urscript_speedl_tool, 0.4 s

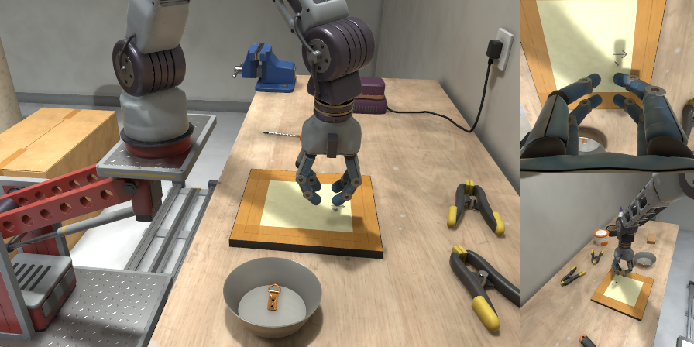R 114 399 662, 2 99 12, 99 -1 -11, 16, tips 18 -16 147, 18 16 147, -18 16 146, -18 -16 146. Camera 478, 0 48 88, 100 0 0

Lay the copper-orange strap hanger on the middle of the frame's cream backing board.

speedl(in_tool([-0.223, -0.078, -0.024, 0.00, -0.20, 0.05]), a=5)
rq_move(222)
set_thumb([0.000, 0.000, 0.000])
set_index([0.000, 0.000, 0.000])
set_middle([0.000, 0.000, 0.000])
set_ring([0.000, 0.000, 0.000])
